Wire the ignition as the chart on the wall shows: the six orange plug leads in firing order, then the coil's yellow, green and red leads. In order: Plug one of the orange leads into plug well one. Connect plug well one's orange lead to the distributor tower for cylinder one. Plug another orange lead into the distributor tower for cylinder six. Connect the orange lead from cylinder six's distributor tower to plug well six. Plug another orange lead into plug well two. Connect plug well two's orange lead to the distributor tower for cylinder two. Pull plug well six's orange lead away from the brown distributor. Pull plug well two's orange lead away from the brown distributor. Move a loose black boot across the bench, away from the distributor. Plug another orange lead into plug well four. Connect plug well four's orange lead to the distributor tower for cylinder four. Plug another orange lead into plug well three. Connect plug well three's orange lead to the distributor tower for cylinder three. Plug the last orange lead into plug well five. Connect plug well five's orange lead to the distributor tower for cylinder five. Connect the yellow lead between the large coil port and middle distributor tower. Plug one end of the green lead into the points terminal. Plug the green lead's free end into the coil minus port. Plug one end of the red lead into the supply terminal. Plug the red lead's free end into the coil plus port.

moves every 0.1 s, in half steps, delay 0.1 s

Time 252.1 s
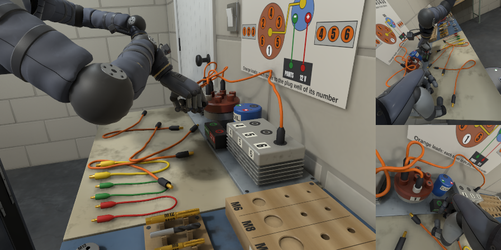C522 R492565423508598517592500460006t518532607i518561608m507544574r490540566l478539559e457528344 L449546485485598491447500585015t517474607i517432608m507457574r490460566l478461560e376485546

R484566509518532483500
R491554504513524486500
R496528501
hold
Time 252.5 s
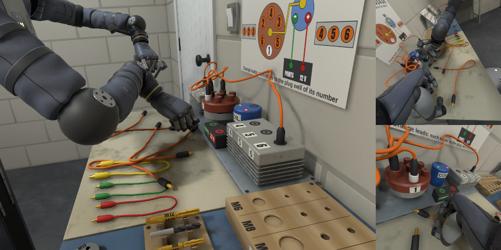C522 R489576425522594526581497442006t518532607i518561608m507544574r490540566l478539559e451535347 L449546485485598491447500585015t517474607i517432608m507457574r490460566l478461560e376485546

hold
hold
R505510497
R508522493
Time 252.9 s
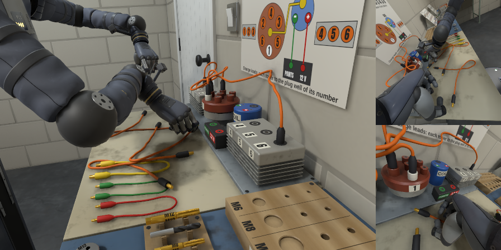C522 R490577424522594526581497442006t518532607i518561608m507544574r490540566l478539559e451535347 L449546485485598491447500585015t517474607i517432608m507457574r490460566l478461560e376485546

R505528495
R501524496
R498514500
hold
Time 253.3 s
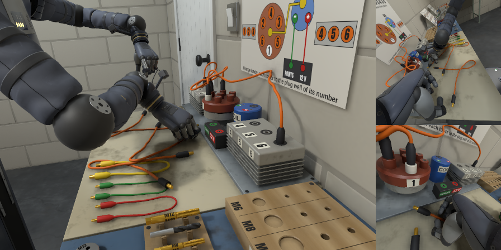C522 R490582424522594526581497442006t518532607i518561608m507544574r490540566l478539559e450536346 L449546485485598491447500585015t517474607i517432608m507457574r490460566l478461560e376485546

hold
Rt499500500
Rt499504500i500496500
Rt500505500i501495500
Rt500504500i501495500
Ri501495500
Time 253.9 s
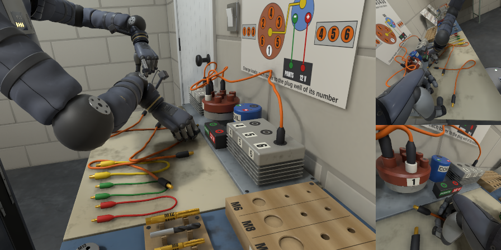C522 R490582424522594526581497442000t518536607i519558608m507544574r490540566l478539559e449536346 L449546485485598491447500585015t517474607i517432608m507457574r490460566l478461560e376485546

Rt500501500i500495500
Rt500502500i500495500
Rt500503500i501494499
R500502500t500504497i501495497
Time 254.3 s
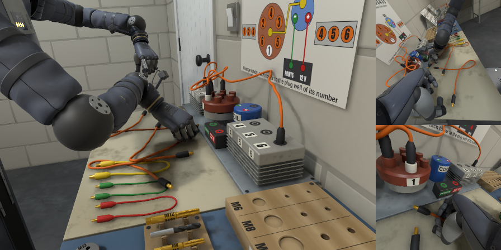C522 R490582424522594526581497442000t518536607i519554609m507544574r490540566l478539559e449536346 L449546485485598491447500585015t517474607i517432608m507457574r490460566l478461560e376485546

Rt501513492i502488491m500500498r500500498l501500498
Rt503521486i505481485m500500497r500500497
Rt503524483i505478482m500500497r500500497l501500497
Rt503521485i504480485m500500497r500500497
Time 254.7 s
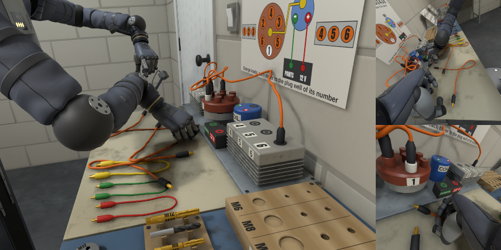C522 R490582424522594526581497442000t518538606i519553608m507544572r490540564l479539558e449536346 L449546485485598491447500585015t517474607i517432608m507457574r490460566l478461560e376485546

R497496495500496500500t502520487i504482487m500500497r500500497l501500497
R492490488500490500500t502517489i504484489m500500497r500500497
R482488478500480500500t501513492i502488492m500500497r500500497l500500498e506486454
R470492469500470500500t501511494i502489494m500500497r500500497l500500498e504480433
